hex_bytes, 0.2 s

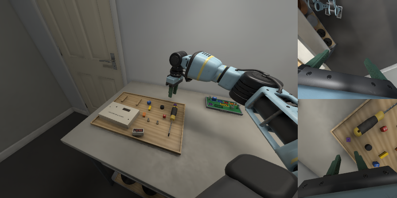R 148 339 522, -1 100 -1, -68 -1 -73, 42. L -417 210 -29, 0 100 0, -91 0 -42, 110. Base. Head -25 36. Camera 420, 0 59 81, 100 0 0

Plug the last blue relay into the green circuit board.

62CA0680280A8018ED9EE800800800800800800000800800800800800
